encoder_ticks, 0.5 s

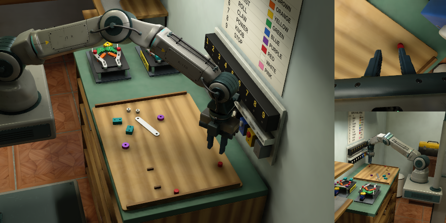R joints 19 64 -33 55 33 69 -87, 631 -372 69, 1 1 -100, 63 -78 0, 31. Torso joints 481. Base. Camera 127 -1375 1038, 26 76 -60, 95 -30 3
2266,2775,1668,2673,2421,2832,1058,31,481,0,0,2048

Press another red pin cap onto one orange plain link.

2305,2837,1679,2580,2424,2847,1077,31,481,0,0,2048
